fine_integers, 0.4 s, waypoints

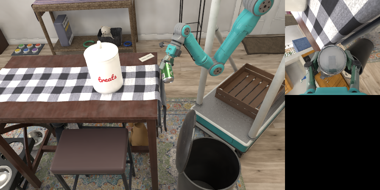R 838 -187 1002, 68 8 -73, -73 -2 -68, 65. Camera 1594 527 1815, -45 -56 -70, -74 67 -7
83830,-18714,100220,-18088,17070,-6307,6499

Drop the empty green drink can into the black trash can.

80519,-6099,93042,-17514,17368,-3331,6397
